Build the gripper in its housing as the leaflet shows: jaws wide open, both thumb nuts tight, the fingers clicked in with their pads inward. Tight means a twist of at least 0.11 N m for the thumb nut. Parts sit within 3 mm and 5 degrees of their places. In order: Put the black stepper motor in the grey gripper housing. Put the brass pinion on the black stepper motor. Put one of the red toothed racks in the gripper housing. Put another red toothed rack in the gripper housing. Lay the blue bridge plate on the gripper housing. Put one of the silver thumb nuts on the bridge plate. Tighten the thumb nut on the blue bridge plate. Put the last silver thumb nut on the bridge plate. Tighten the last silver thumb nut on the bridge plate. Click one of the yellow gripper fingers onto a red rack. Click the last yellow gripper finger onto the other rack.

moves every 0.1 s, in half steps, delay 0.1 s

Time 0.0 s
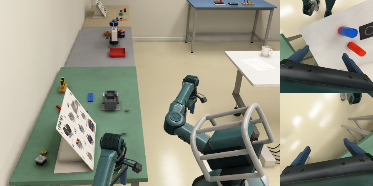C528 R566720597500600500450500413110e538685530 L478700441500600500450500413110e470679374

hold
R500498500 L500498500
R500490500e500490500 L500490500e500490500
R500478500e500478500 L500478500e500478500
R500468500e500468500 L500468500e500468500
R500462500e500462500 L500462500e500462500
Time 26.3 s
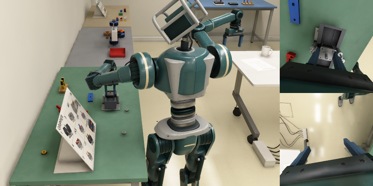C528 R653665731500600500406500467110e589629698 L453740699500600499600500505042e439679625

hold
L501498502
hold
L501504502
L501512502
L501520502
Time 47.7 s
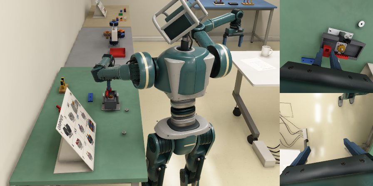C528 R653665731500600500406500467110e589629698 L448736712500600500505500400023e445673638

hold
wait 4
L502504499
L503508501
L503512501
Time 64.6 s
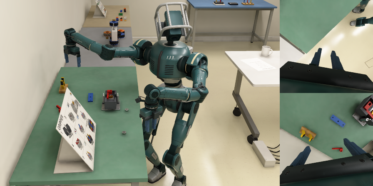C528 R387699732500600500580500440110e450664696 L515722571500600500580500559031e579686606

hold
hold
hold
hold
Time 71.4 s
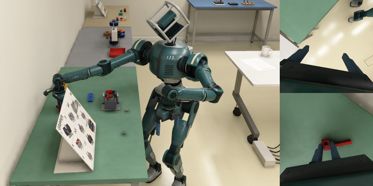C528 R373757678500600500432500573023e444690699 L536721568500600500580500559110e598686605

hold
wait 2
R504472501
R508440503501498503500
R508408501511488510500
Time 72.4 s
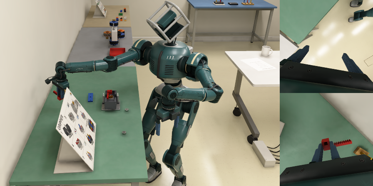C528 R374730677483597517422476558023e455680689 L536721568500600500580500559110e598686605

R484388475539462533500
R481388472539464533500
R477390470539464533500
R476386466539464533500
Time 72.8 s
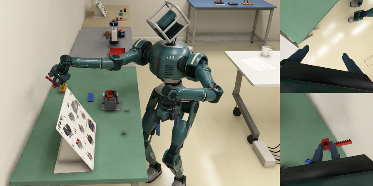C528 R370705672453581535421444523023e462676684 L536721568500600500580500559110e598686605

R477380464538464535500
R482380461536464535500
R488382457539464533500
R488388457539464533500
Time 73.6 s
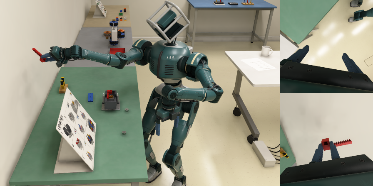C528 R363657655408527528463422450023e470671681 L536721568500600500580500559110e598686605

R493458485508492507500
R496480492
hold
hold
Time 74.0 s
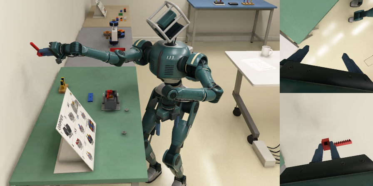C528 R362649653405520524469423444023e468667683 L536721568500600500580500559110e598686605

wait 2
R500484504508506518500
R504466508518512537500
R511450506527516555500
R518436502532516569500
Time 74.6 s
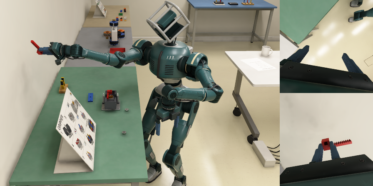C528 R362646654404506529477423440023e468671682 L536721568500600500580500559110e598686605

R527430495535512579500
R533430491535508585500
R540438485538500587500
R546446481541494585500
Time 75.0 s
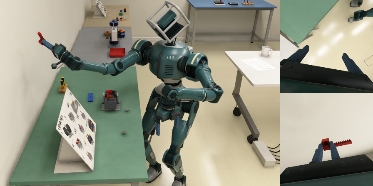C528 R368631653421447532511437423023e462685685 L536721568500600500580500559110e598686605

R551456478546488583500
R551468476550482578500
R551482476557478572500
R553494477562474568500
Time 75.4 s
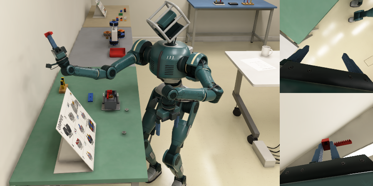C528 R378622648466406501544484412023e448697696 L536721568500600500580500559110e598686605

R555508478567474561500
R557520483573474557500
R561532486578474550500
R563542491580478542500
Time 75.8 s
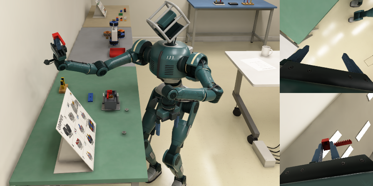C528 R390623643514414451553548430023e433698717 L536721568500600500580500559110e598686605

R567552491582482537500
R570562494584484531500
R571574503584488527500
R572586514583492524500
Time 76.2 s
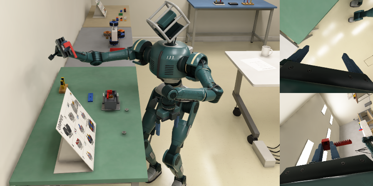C528 R404635640542464417541589481023e425687737 L536721568500600500580500559110e598686605

R569596521579496523500
R565600526575500521500
R565600532572502520500
R565598537568502519500
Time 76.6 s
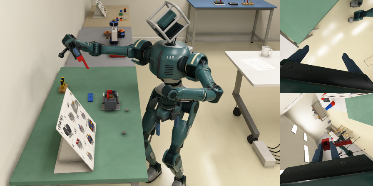C528 R420655644545524414526589538023e424677751 L536721568500600500580500559110e598686605

R566598541563502519500
R566600546560502522500
R563598555557502523500e504476508
R559594565557500525500
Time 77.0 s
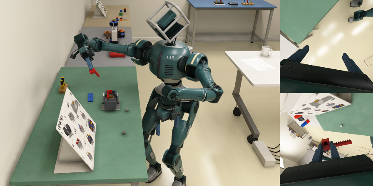C528 R434677652537567436515564575023e424672755 L536721568500600500580500559110e598686605

R557590572554498526500
R553588575552498528500
R548586579549494529500
R543586580545492529500
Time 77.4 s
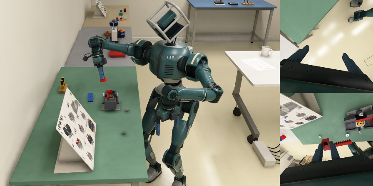C528 R447697668520593469506531595023e425668756 L536721568500600500580500559110e598686605

R538592576537490526500
R532598565530490522500e497510490
R518596537517494511500
R507586511
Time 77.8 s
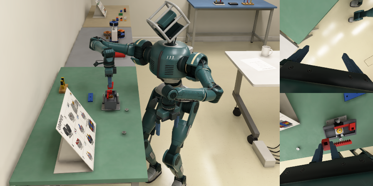C528 R455718684501600498496502600023e425669754 L536721568500600500580500559110e598686605

R499568502
R498548499500500500500
R499530497
R499520497
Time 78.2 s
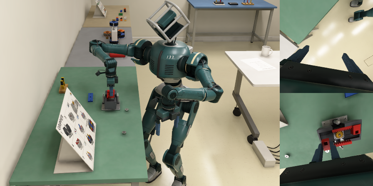C528 R456733685500600500495500600023e424675753 L536721568500600500580500559110e598686605

R501512498
R500504500
hold
hold
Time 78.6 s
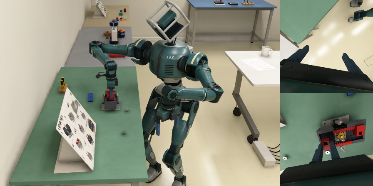C528 R455736685500600500495500600023e424676753 L536721568500600500580500559110e598686605

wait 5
R499504497
R497508497
R497512497
R501512498
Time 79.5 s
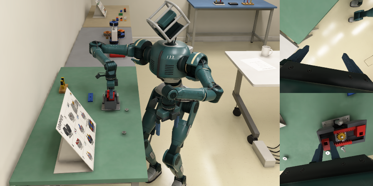C528 R455737684500600500495500600023e424676752 L536721568500600500580500559110e598686605

hold
R500502500
hold
hold
R500506500
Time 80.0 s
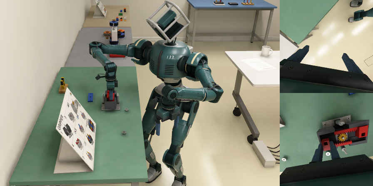C528 R455738684500600500495500600023e424677752 L536721568500600500580500559110e598686605

R501510498
R501510498
R500508500
hold
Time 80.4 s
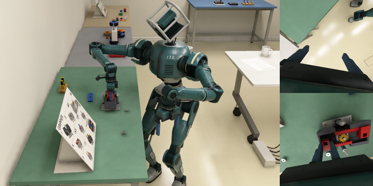C528 R455740684500600500495500600023e424678752 L536721568500600500580500559110e598686605

hold
R498500499500500500500
hold
hold
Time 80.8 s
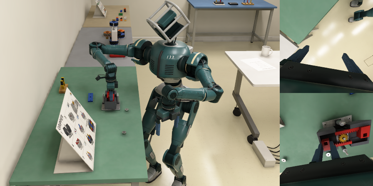C528 R455740684500600500495500600023e424678752 L536721568500600500580500559110e598686605

hold
R502500501500500500514
R502500501500500500508
hold
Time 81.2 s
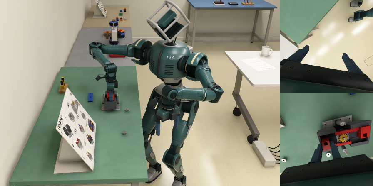C528 R455740684500600500495500600031e424678752 L536721568500600500580500559110e598686605

hold
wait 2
R500500500500500500479
hold
hold
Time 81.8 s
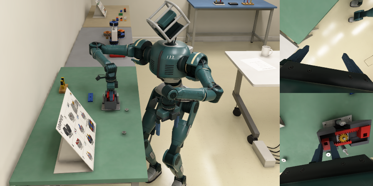C528 R455740684500600500495500600023e424678752 L536721568500600500580500559110e598686605

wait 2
R500502500
R500502500501500496500
R502500501500500487500
R503498499500500483500
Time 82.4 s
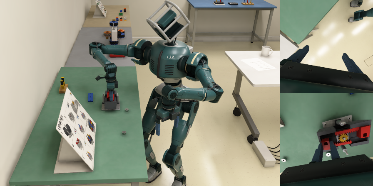C528 R455740684501600500495500600023e424678752 L536721568500600500580500559110e598686605

R500502500
R501506498501500496500
hold
R500502500
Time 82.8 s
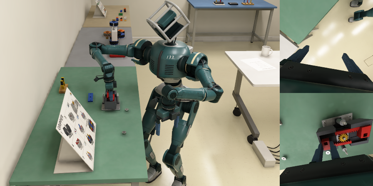C528 R455740684509600501495500600023e424679753 L536721568500600500580500559110e598686605

R500502500
hold
hold
R500502500500500500514
R500502500500500500508
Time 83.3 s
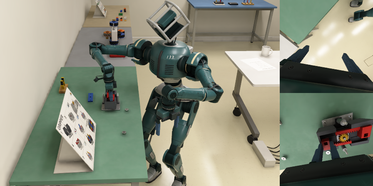C528 R455740684509600501495500600023e424679753 L536721568500600500580500559110e598686605

hold
hold
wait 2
R499474502500498500500
R495452507499490502521
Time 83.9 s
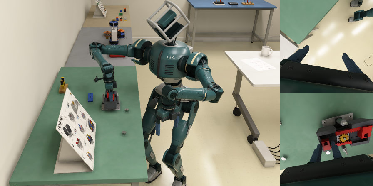C528 R455740684509600501495499600031e424679753 L536721568500600500580500559110e598686605

R471450532499466502500
R443462558499440502500
R427482571499428504500
R424500574499424504500
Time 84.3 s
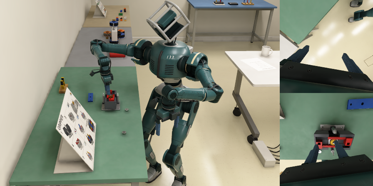C528 R447730692507600502464500593052e424677762 L536721568500600500580500559110e598686605

R427516576499422504500
R431528573499422504500
R432536569497422503500
R436544564497422503500
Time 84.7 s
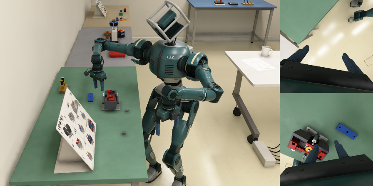C528 R431734709503600503418500558052e429680780 L536721568500600500580500559110e598686605

R440554559497424503500
R446560555497428501500
R456554545497440501500
R465544536497454501500
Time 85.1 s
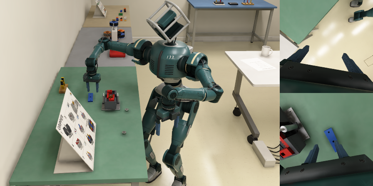C528 R419746721500600501400500507052e435682792 L536721568500600500580500559110e598686605

R476530525497472501500
R486518516500486500500
R493508508500494500500
hold
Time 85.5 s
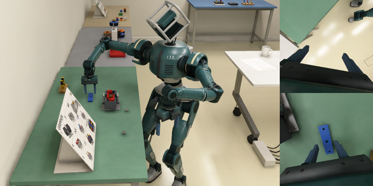C528 R414752726500600500401500488052e438682796 L536721568500600500580500559110e598686605

hold
R501500498
hold
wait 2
R500512500
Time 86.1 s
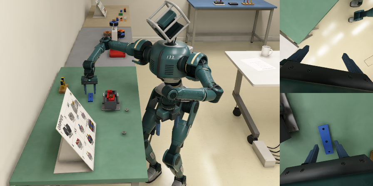C528 R414752726500600500401500488052e438682796 L536721568500600500580500559110e598686605

R499524502
R499530502
R500528500
R498522499
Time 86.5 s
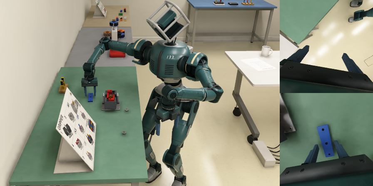C528 R414757726500600500401500488052e437682795 L536721568500600500580500559110e598686605

R500516500
R501510498
R501506498
hold
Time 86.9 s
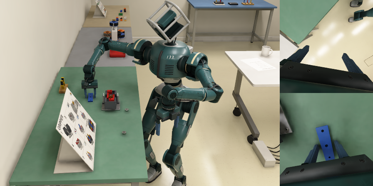C528 R414760726500600500401500488052e437683794 L536721568500600500580500559110e598686605

hold
R500500500500500500468
hold
hold
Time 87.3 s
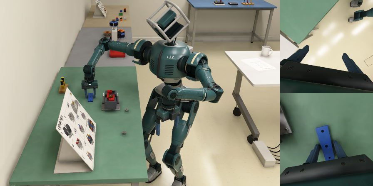C528 R414761726500600500401500488042e436683794 L536721568500600500580500559110e598686605

hold
hold
hold
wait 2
R503474497500492500500
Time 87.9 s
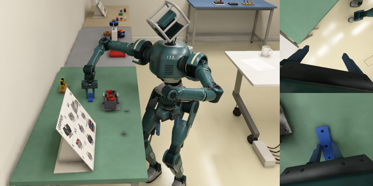C528 R414761726500600500401500488033e436683794 L536721568500600500580500559110e598686605

R507448492500478500500
R518428485500458500500
R532420478500438500500
R541414468500428500500
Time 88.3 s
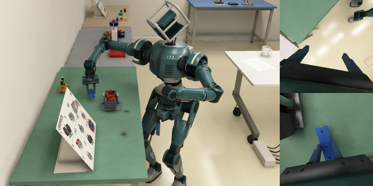C528 R417749724500600500406500465033e437682795 L536721568500600500580500559110e598686605

R550416463500426500500
R562430454501428498500
R576446445501426498500e472486449 Le501500498
R583468441500426500500e471482440
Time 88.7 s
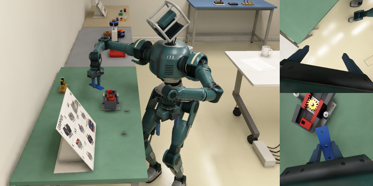C528 R429732715500600500440500420033e435681791 L536721568500600500580500559110e598686605

R585486444500428500500e471484434
R578502450500434500500
R566510454500444500500
R549514465501460498500
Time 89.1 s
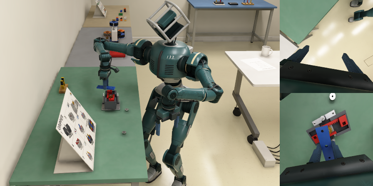C528 R446730703499600500488500401033e428678777 L536721568500600500580500559110e598686605

R530516477501476498500
R515516488498488499500
R508516495498494499500
hold
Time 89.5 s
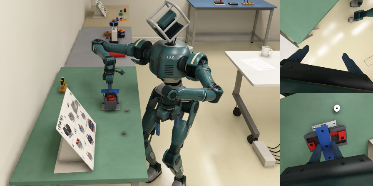C528 R453733698500600500505500400033e426678769 L536721568500600500580500559110e598686605

hold
R500500500
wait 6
R499504502
R499508504
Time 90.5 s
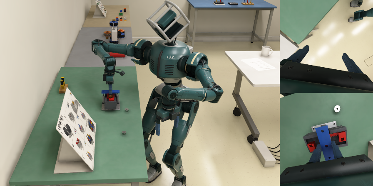C528 R453734698500600500506500400033e425678768 L536721568500600500580500559110e598686605

R499512504
R499512502
hold
R502502501
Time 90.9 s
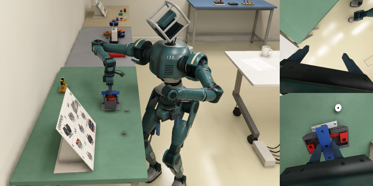C528 R453737699500600500505500400033e426679769 L536721568500600500580500559110e598686605

hold
hold
R498506499
R498514499
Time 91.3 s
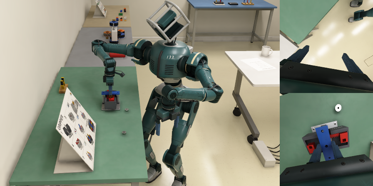C528 R453737699500600500505500400033e426679769 L536721568500600500580500559110e598686605

R498516499
R500516500
R500512500
R502506501
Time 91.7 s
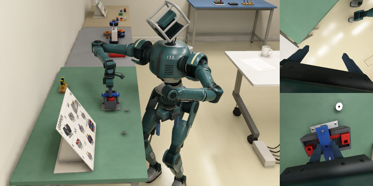C528 R452740699500600500506500400033e426680769 L536721568500600500580500559110e598686605

hold
hold
hold
R500502500500502500514
R500502500500502500509
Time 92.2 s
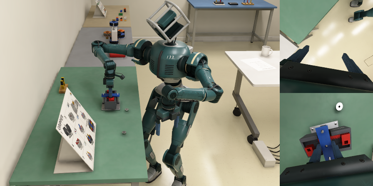C528 R453741699500600500506500400033e425681769 L536721568500600500580500559110e598686605

R500500500500500500500
hold
hold
hold
R503474499500498500500
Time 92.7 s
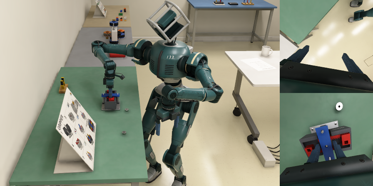C528 R453741699500600500505500400042e426681769 L536721568500600500580500559110e598686605

R511448493500496500505
R542444477500484500500e493472455
R575456459500472500497e491468414
R595480443502466501500
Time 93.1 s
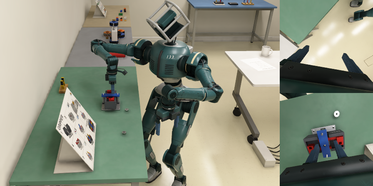C528 R459731695500600499514499401047e425677765 L536721568500600500580500559110e598686605

R599508439500466500500
R581550447501466498500
R554584464501470498500
R526588482498474499500
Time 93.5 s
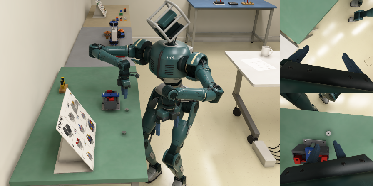C528 R478737683500600501538501408044e425676738 L536721568500600500580500559110e598686605

R508572495498480499500e502532488
R500548500498488499500e500518500
R499530502
R499514502
